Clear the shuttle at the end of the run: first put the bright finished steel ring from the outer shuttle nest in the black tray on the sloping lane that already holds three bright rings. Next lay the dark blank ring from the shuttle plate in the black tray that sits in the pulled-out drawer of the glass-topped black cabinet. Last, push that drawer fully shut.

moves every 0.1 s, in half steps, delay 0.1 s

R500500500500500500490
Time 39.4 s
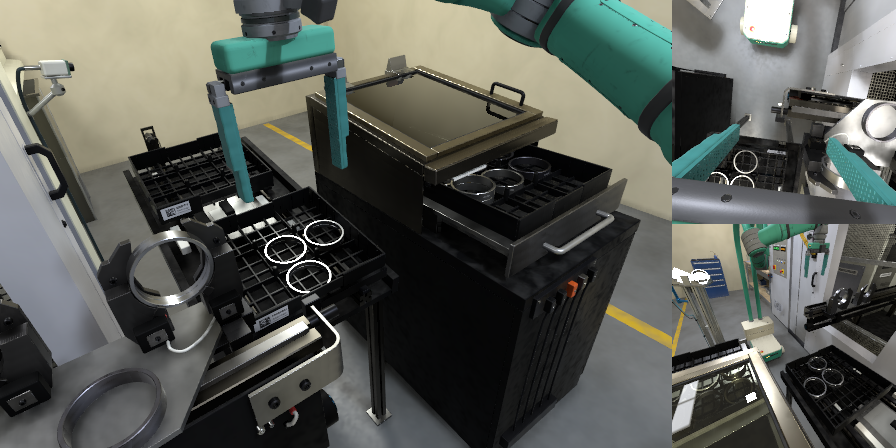C532 R482556368500600500417500445128e568513403

R489504494503502504500
R475512488508506511485
R460518481514510519500
R448524474518512526484
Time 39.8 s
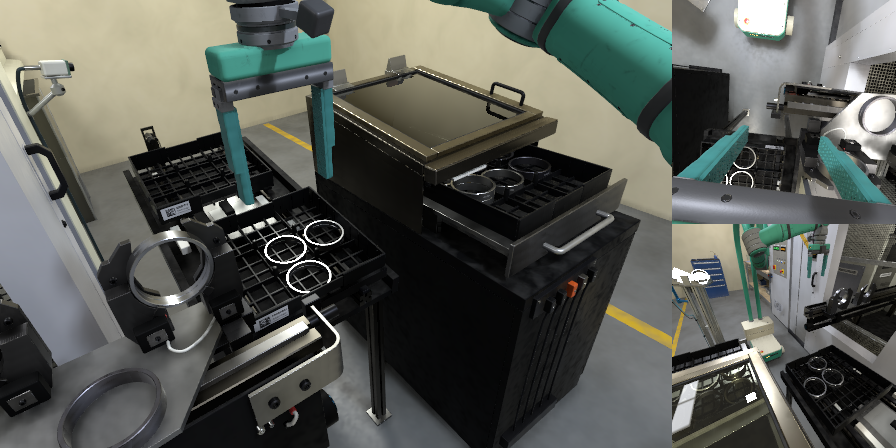C532 R479558366494600504415497447103e567513403

R443526471520514527500
R442528473521516528484
R443526471520514529500
R444526474520514529484
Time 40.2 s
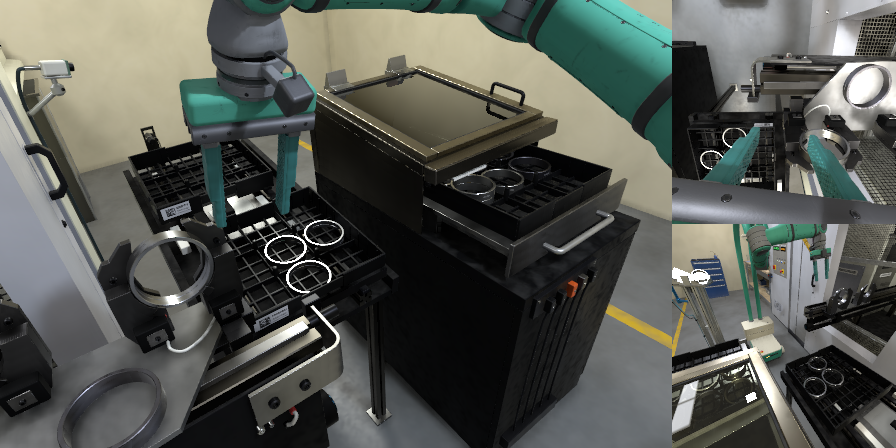C532 R466564360476595521411487456071e562511401

R443524475520514529500
R443524475520514529487
R445524479520514529500
R448522483522512530500e438508475
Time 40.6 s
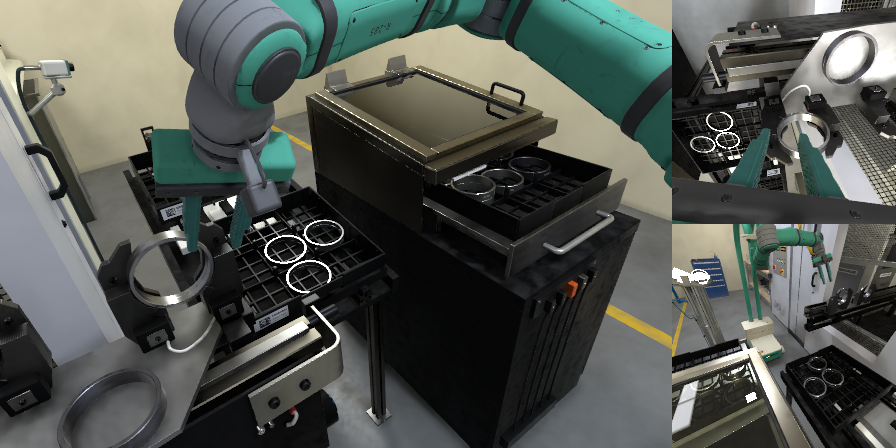C532 R453570354460583539411474463042e551508397

R449520485521510532500
R448518487519508531500
R452516492519506531500
R454514497520504534500
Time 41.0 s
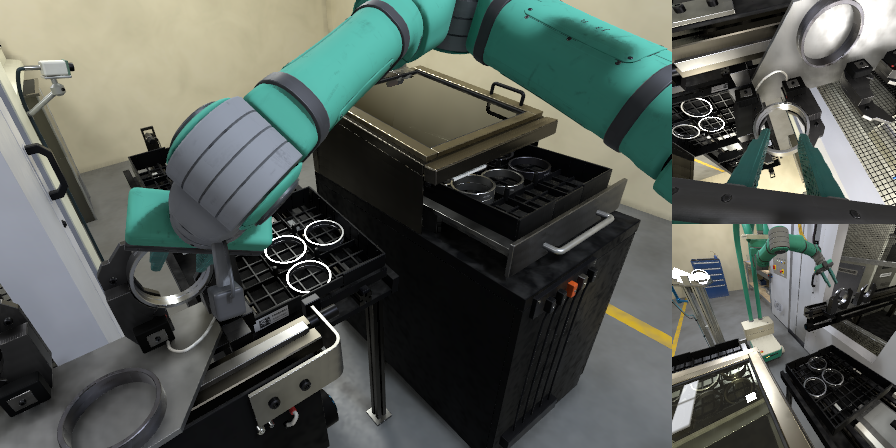C532 R442574351446565554416459464042e538510391

R456510501520500534500
R459506505518498530500
R468504508514498524500
R478502506510496519500
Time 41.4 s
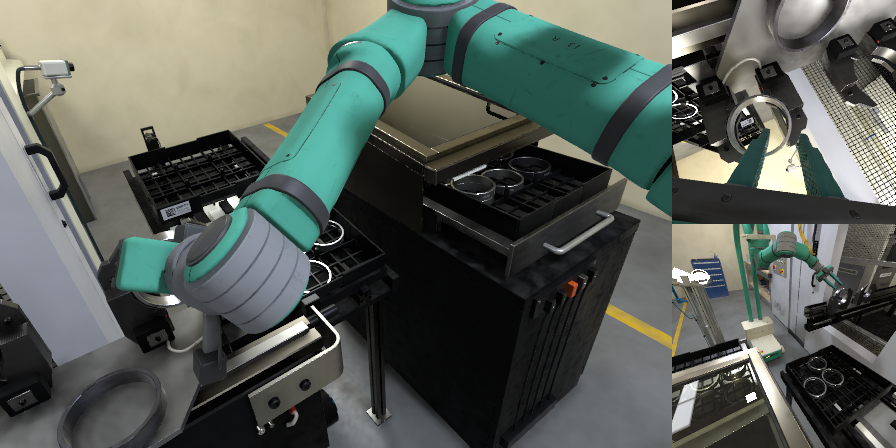C532 R432576351433542562427446458042e528515386

R488500505507496513500
R496500503
hold
hold
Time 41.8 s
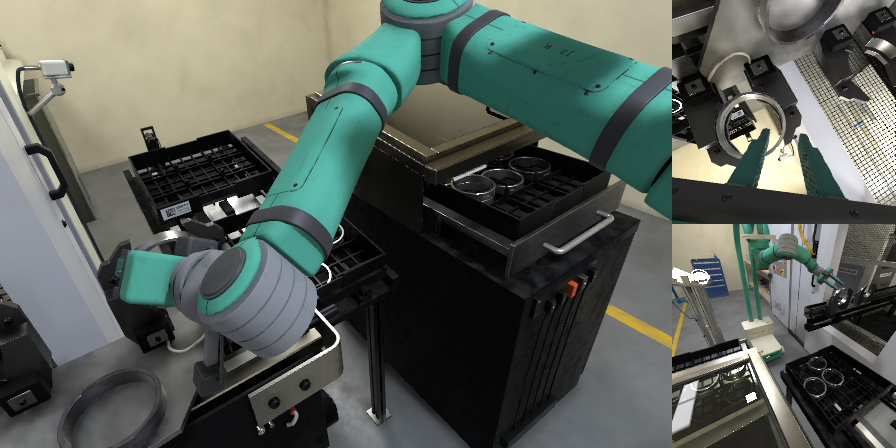C532 R430576352429534562432442455042e526517386

R484508516
R469516531
R466518536
R469516531
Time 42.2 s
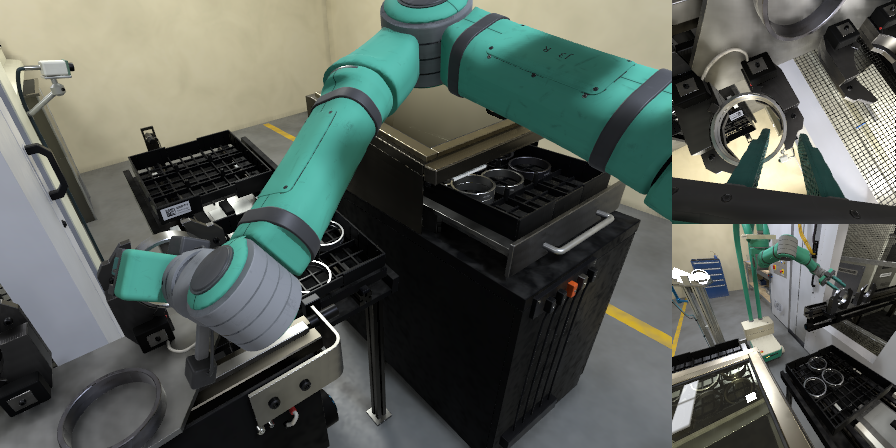C532 R426579356430535562432442455042e527518387

R472514526500500500500
R478512520
R487506511
hold
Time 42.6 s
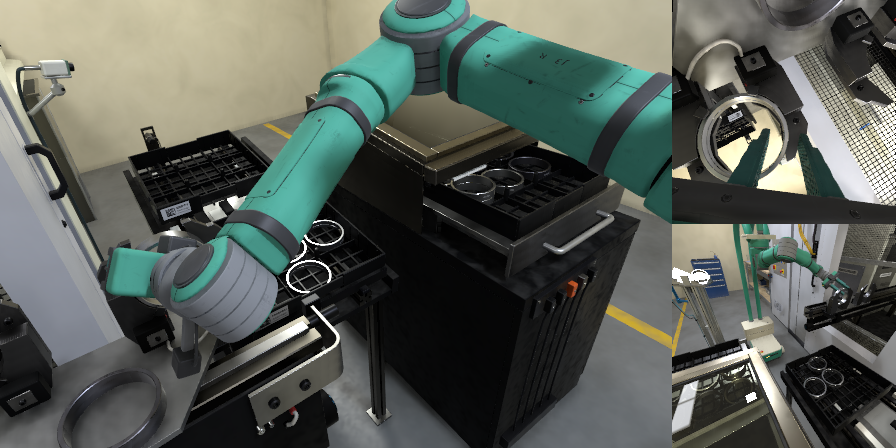C532 R420582362430535562432443455042e527521387

hold
R500500500500500500460
R500500500500500500460
R500500500500500500460
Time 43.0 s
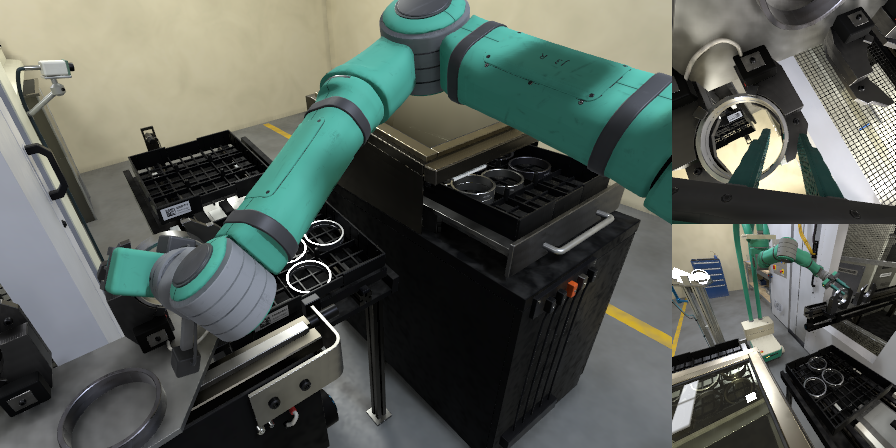C532 R420582362430535562432443455024e527521387

hold
hold
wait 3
R503476499
R504450497
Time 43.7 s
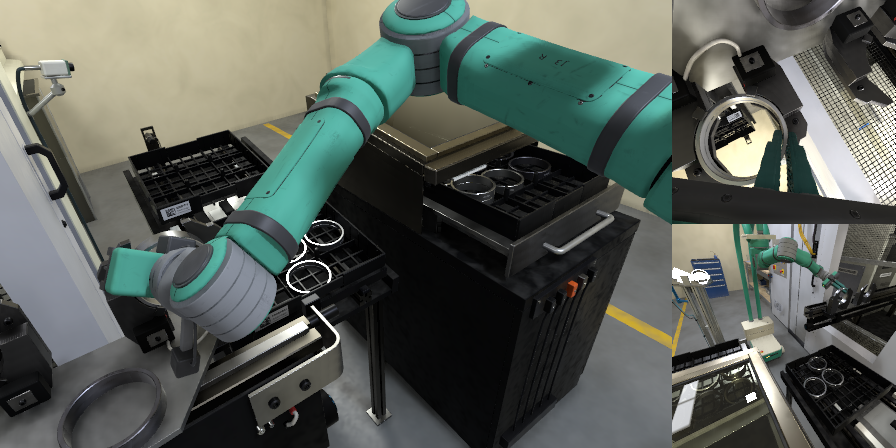C532 R420582362429534562432442455008e527521387

R509430489
R512426479
R513436480
R510456485
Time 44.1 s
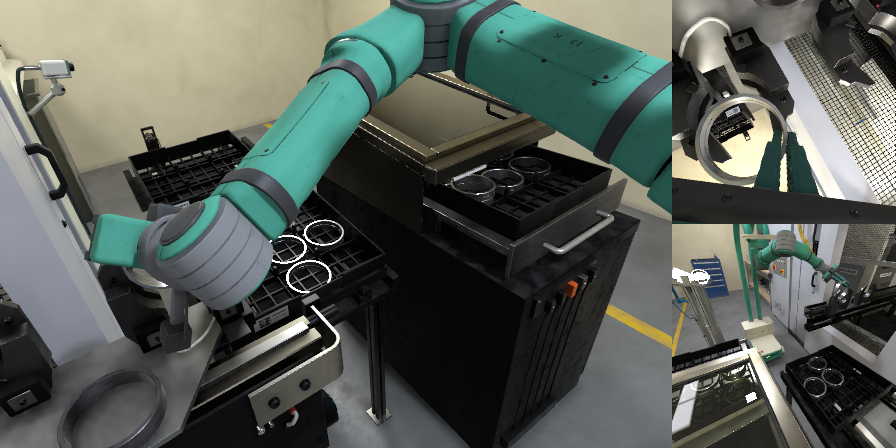C532 R422569359430535562432442455008e530513387

R505476491
hold
hold
hold
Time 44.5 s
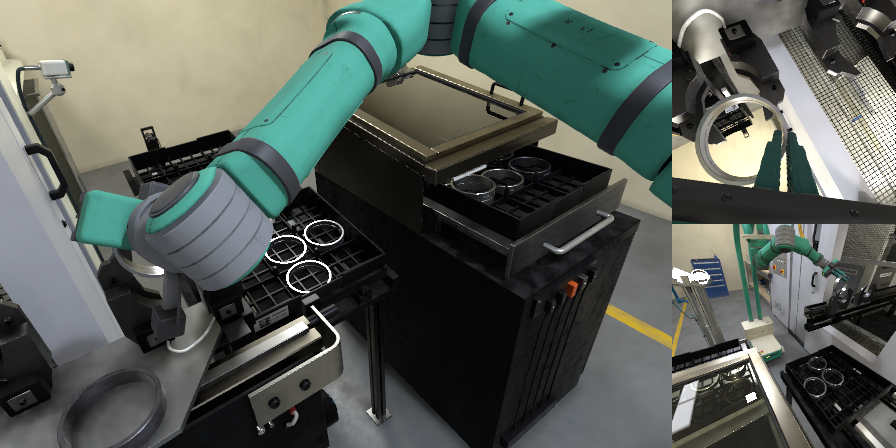C532 R423563357430535562432442455008e530509386

R526490507496504500500
R553484516486510501500
R576484524478516502500
R587486532476520503500
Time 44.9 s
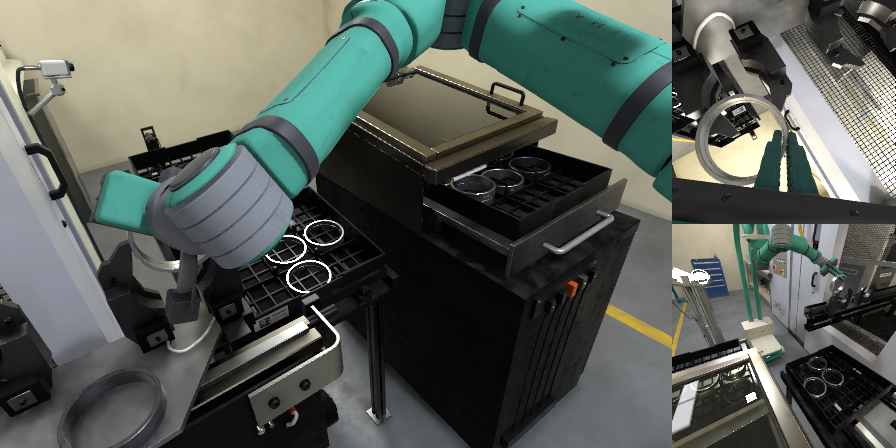C532 R431561359433539562430438463008e535508388

R588492539473522503500
R582500545470522504500e574524543
R575510550470522504500e577534542
R568520555470522504500e577536538
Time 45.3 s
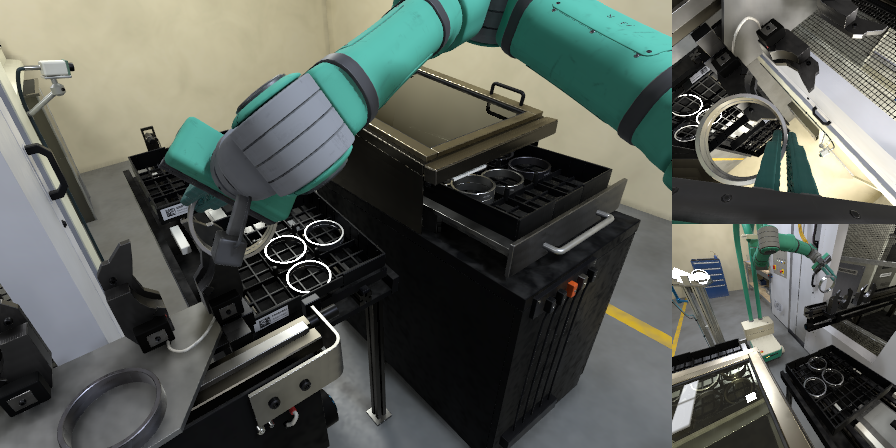C532 R450560368441551562428431490008e550510397

R557530559472524505500e573542533
R549536561471524507500e572548531
R540544563471522507500
R534550567472522505500
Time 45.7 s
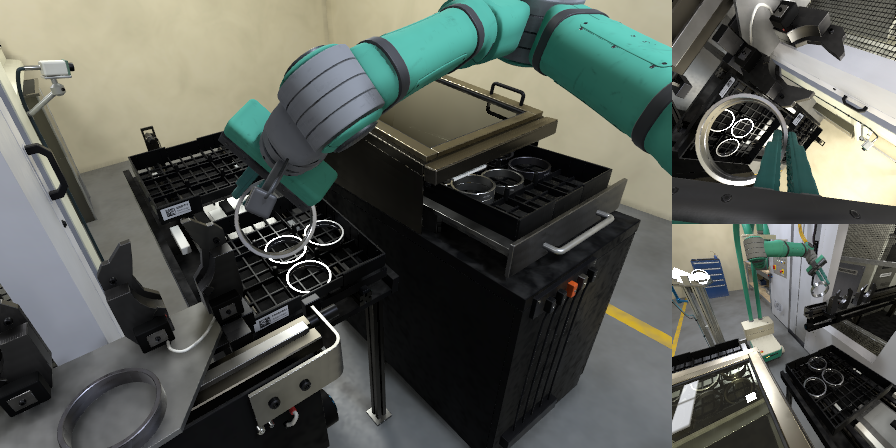C532 R462568381449563559433428518008e567520405

R524558568472524505500
R517562569473524508500
R509566571472522510500
R504568571472522510500
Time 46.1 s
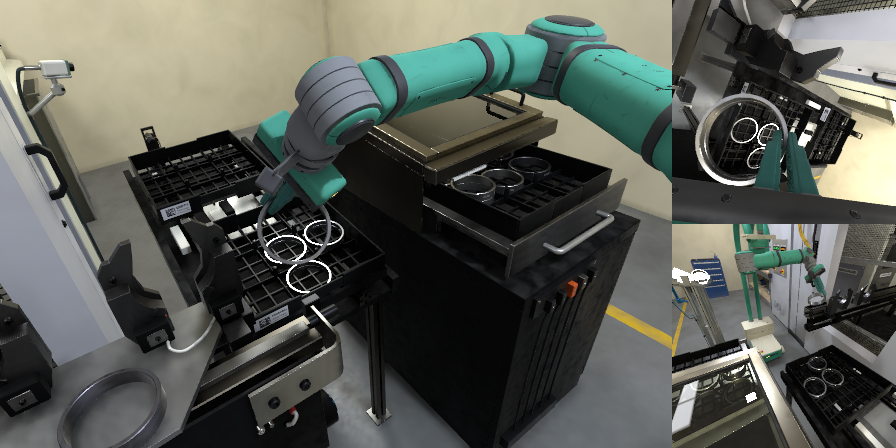C532 R466581397455572552443432545008e580534409

R498574570473524508500
R491576570475524509500
R485576569474524511500
R482578566474524511500
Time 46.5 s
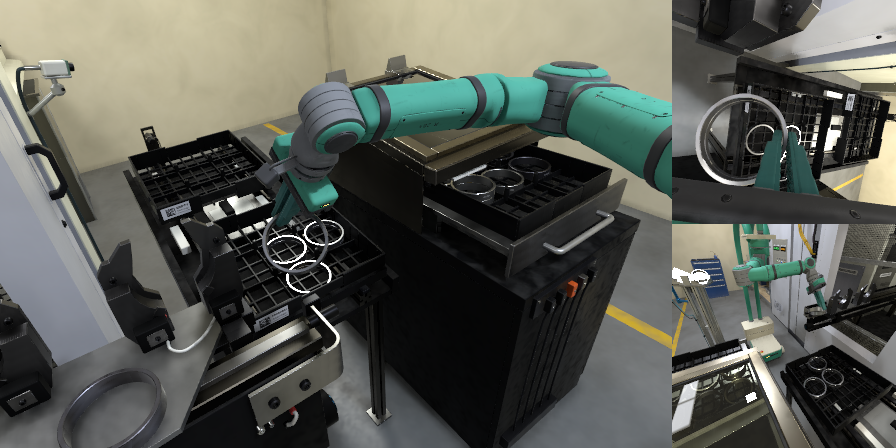C532 R465598413458579544458440568008e586550410

R479578564474524511500
R474578563474524511500e492574489
R471578562474524513500e484572487
R467578560474524513500
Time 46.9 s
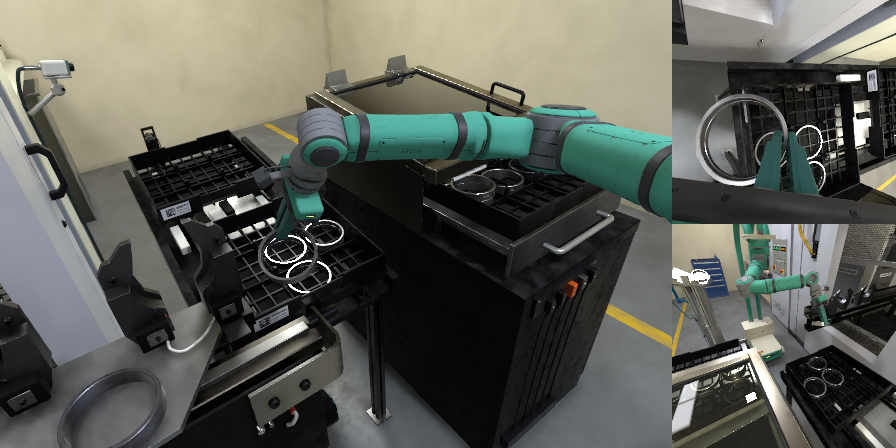C532 R460616427459584535477453585008e586566408

R466576557475524512500
R464574553475524512500
R461574549476524514500
R460574549476524514500
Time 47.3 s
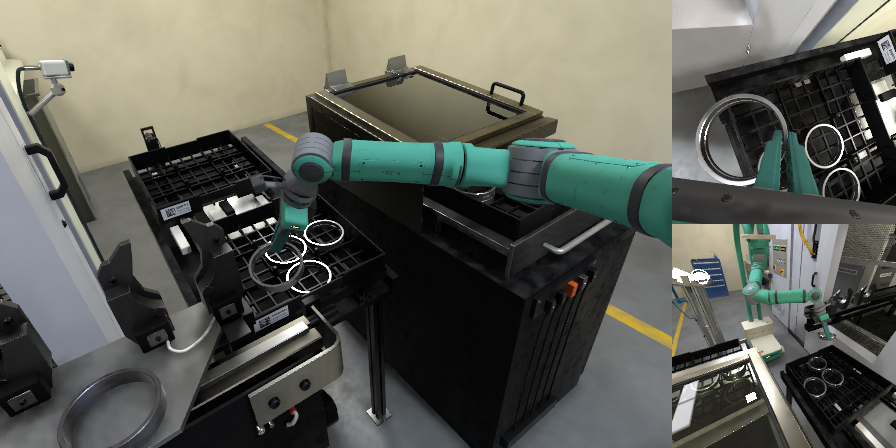C532 R452634440457586526498470595008e579578405

R462572545476524514500
R465568538479522513500
R474558527485516510500
R481542514490510506500
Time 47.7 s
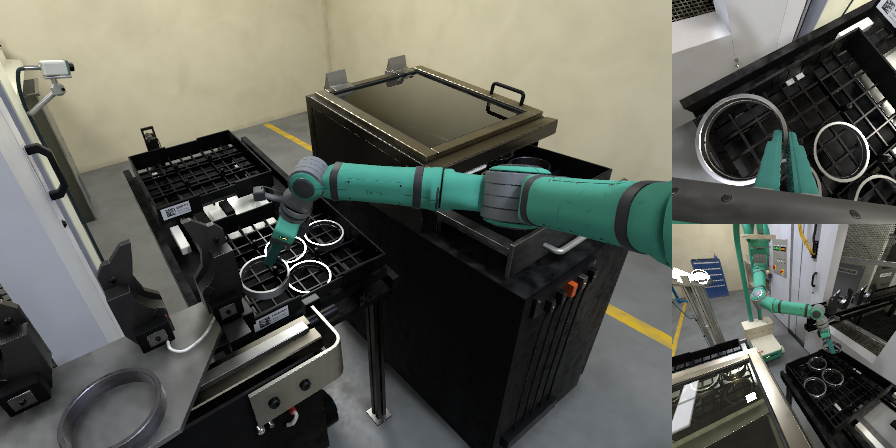C532 R445651450453586520517487598008e570587400

R489518508
hold
hold
hold
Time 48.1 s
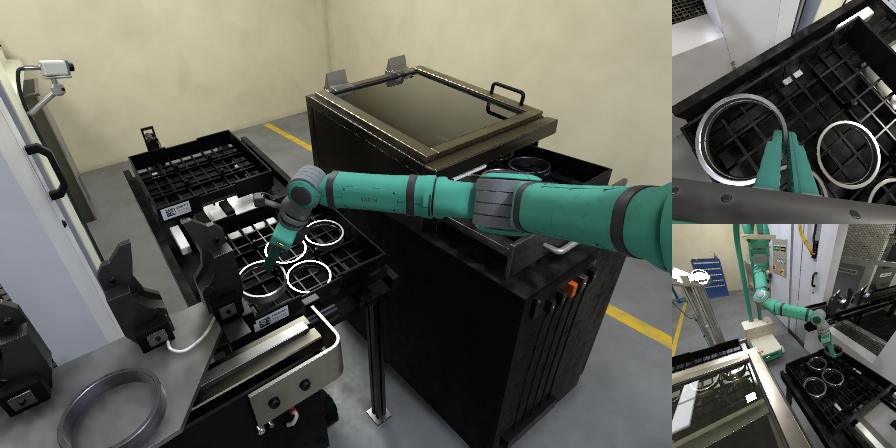C532 R443655451452586519520490597008e566589398

hold
hold
R499496497497500501500
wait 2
R500498500499500502500
hold
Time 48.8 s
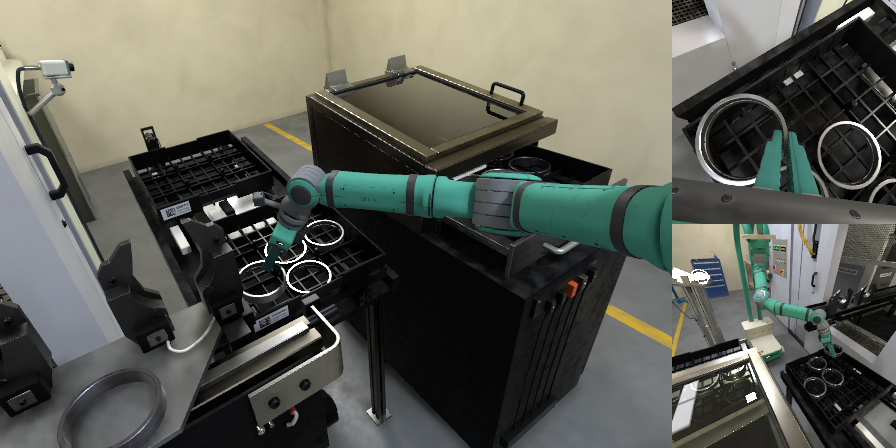C532 R443655451452586518520490597008e566589398

hold
R498518499497500501500
R496540500495500502500
R495552502
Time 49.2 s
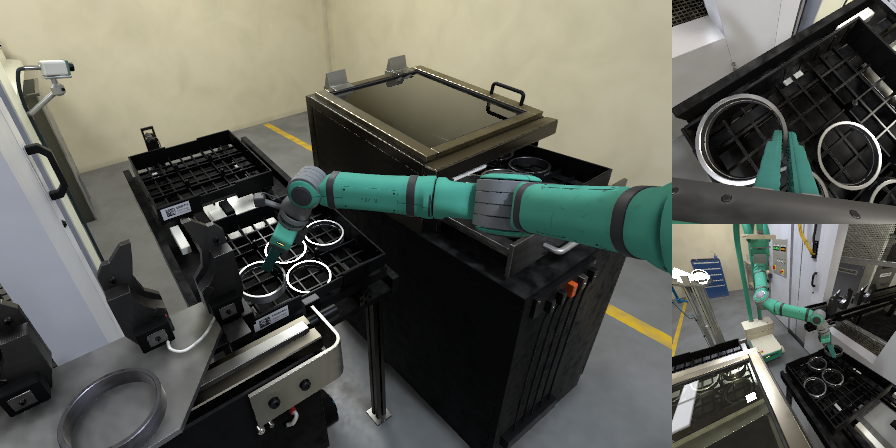C532 R443657451451585518520491598008e565590398

R495550504
R498540504
R499528502
R499520502
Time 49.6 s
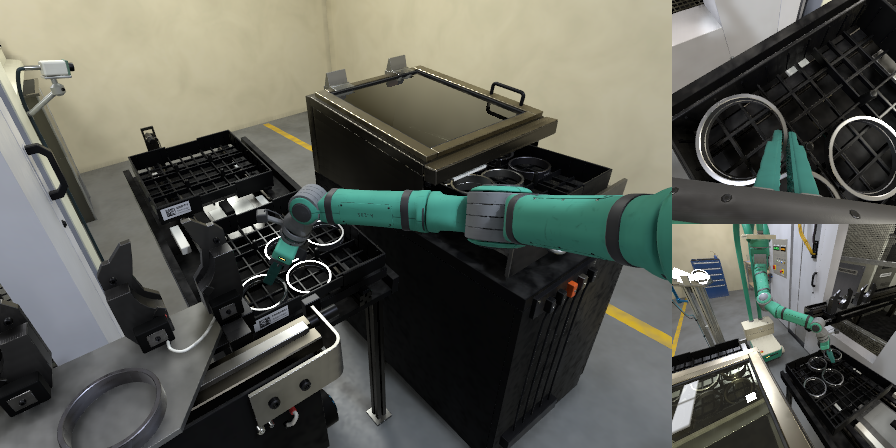C532 R442668452451586517520492598008e562594395

R499516502
R499508502
hold
hold
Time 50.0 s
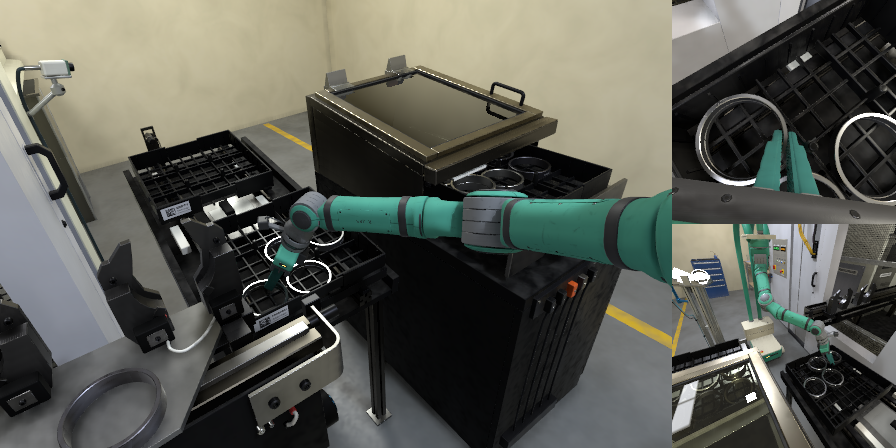C532 R441672452451586517520492598008e560595394

hold
hold
R500500500500500500514
R500500500500500500508
hold
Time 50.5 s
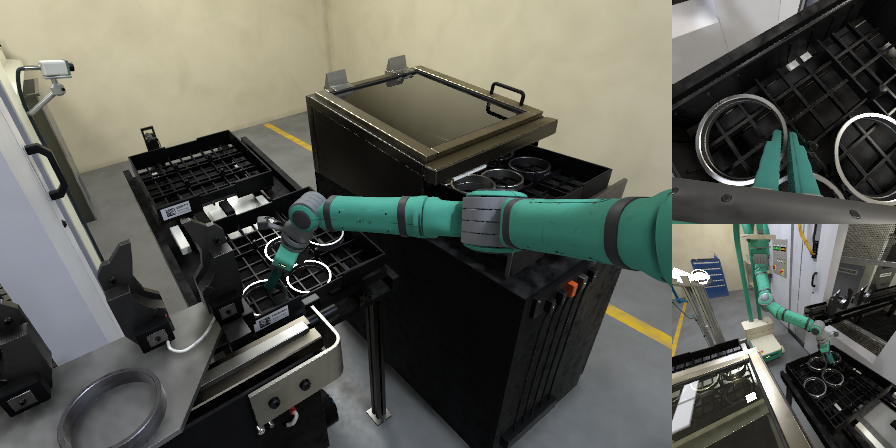C532 R441672452451586517520492598021e560595394

hold
hold
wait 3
R501502498
hold
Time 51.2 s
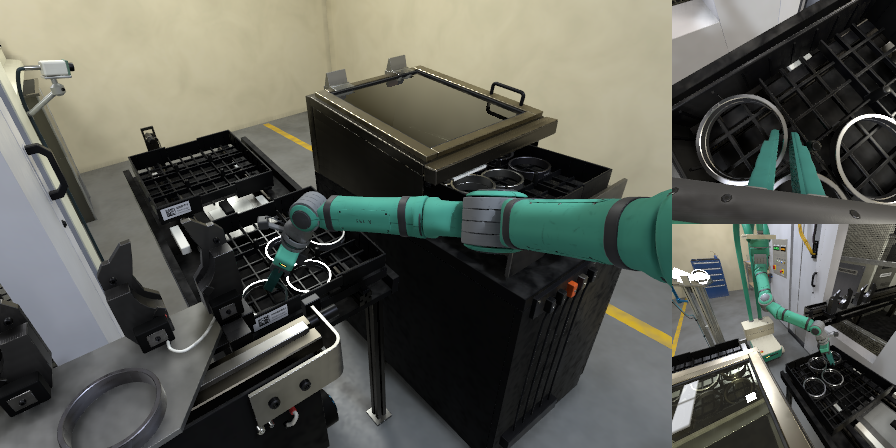C532 R441672452451586517520492598016e560595394

hold
hold
R502472496
R505442491
R511420483499502497500
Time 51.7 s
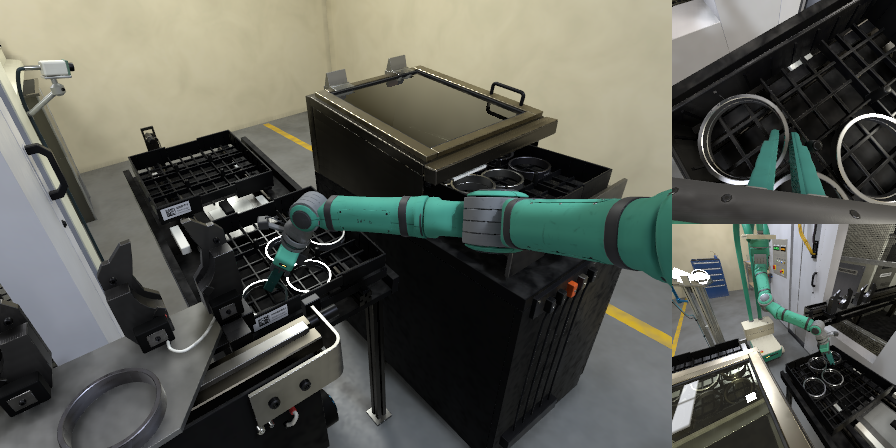C532 R442670452451586517520492598016e561594394

R515412469497502496500
R522410455496504495500
R530418441495506493503e537480516
R535424432494508490500
